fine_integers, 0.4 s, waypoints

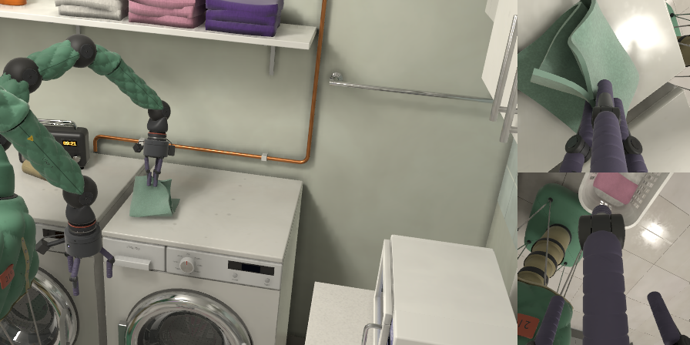R 425 -102 1006, 0 0 -100, 88 -48 0, 99. L 377 544 956, 2 -37 -93, -4 -93 37, 13. Camera 998 -1273 1916, -13 89 -43, 98 17 6
42544,-10181,100579,-26982,-15998,28,9942,37664,54375,95615,27655,-530,419,1274

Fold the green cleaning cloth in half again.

42505,-10227,100589,-26969,-15988,23,9942,37690,54803,95397,27312,-476,-38,929
